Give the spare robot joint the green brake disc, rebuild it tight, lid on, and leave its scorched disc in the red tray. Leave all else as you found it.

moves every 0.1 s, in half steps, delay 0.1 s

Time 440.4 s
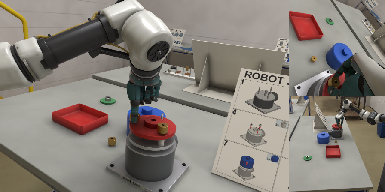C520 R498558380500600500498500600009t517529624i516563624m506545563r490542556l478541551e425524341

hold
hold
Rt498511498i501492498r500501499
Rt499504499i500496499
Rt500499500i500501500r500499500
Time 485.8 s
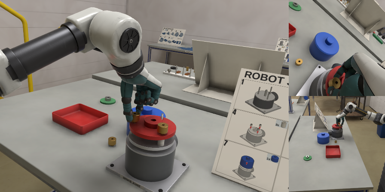C520 R497558380500600500545500589010t517529624i515563625m506544565r490541558l479541553e420530322

R496498502500436500500t498512496i502486495m500501498
R496498500500444498500t499513496r499501499
R496498500500450498500i502487496
R494496501498468500500t498513496
R494496501498486500500
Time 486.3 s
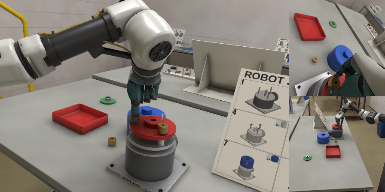C520 R497558380501600500492500600009t517529624i515562625m507545562r490543556l478541551e426523343

hold
hold
Rt498510497i502491497
Rt499503499i500497499
Rt500499500i500501500
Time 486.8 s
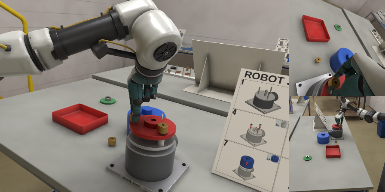C520 R497558380501600500485500599010t517529624i515562625m507545562r490543556l478542551e427520347

Rt500497500i499503500
Rt500496500i500505500
hold
Ri500504500m500500502r500499501l500499501
Rt499500500m500499506r500499502l501498503
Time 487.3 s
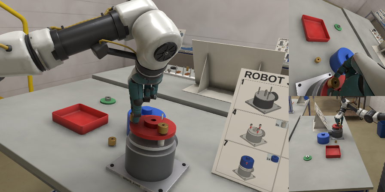C520 R497558380501600500486500599017t517524624i515566625m507545562r490543556l478542551e427520347

R494496499i500502500m500499508r500498506l501498505
Rm500499507r500499504l500499503
R494496499500504500500t499500500m500500505l500500502
R496496498500520500500m500499503r500498503l500500502
R496496498500538500500m500500502
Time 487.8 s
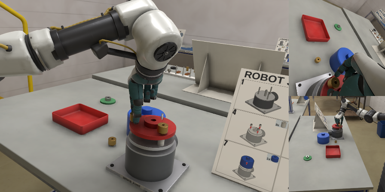C520 R497558380500600500486500599018t516524624i515570625m507543571r490541561l478539555e427520346

R494496499500550500500m500500502r500499503
R492496499502554500500l500500502
R494498501502566500500r500501501
R494498501502580500500r500501501
R494496503502586500500r500501501l501500501
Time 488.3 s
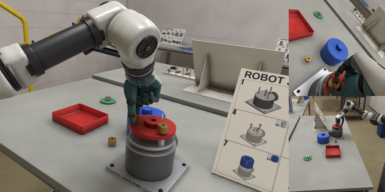C520 R497558380500600499529501596017t516524624i515570625m507543574r490539564l478539558e422529328

R494494503502588500500r500501501
R498494502502570500500
R498496502502538500500
R498498500500512500500
hold
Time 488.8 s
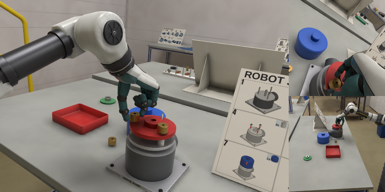C520 R498558380500600500578500562018t516524624i515570625m507543574r490540566l479539559e417532317

hold
Rt500504500i500497500
hold
Ri500497500
Rt500503500i500496500
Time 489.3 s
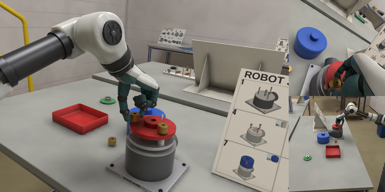C520 R498558380500600500579500562014t516527624i515567625m507543574r490540566l479539559e417533317

Rt500499500
Rt499500500i500501500
Rt500504499i500498499m500500499r500500499
Rt500511498i501492498m500500497r500500497l500500497
Rt501512497i501490497
Rt500512497i501491498m500500497r500500497
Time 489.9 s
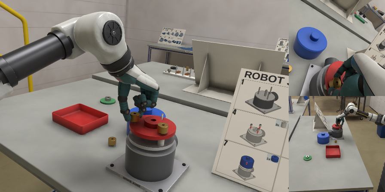C520 R498558380500600500579500562010t515529624i516563625m507543572r490540564l479539558e417533317

Ri501491498m500500497r500500497l501501498
Rt500512497m500500497l501501498
Rt501512497i502490497m500500497r500500497l501501498
Rm500500497l500500498
R498496500500494500500m500500497r500501497l500500498
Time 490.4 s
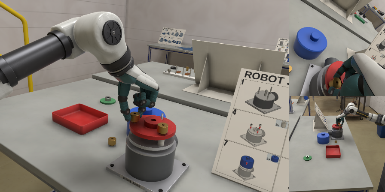C520 R498558380500600500579500562009t515529624i516563625m507543568r490540560l479540554e417533317

R498496500500466500500
R498496500500436500500m500500497r500501498l500501498
R498496498500418500500t500513496m500501498r500501498
R500496498500412500500t500514496i501490497
R500496500500416500500t499514496m500501499r500501499l500501499
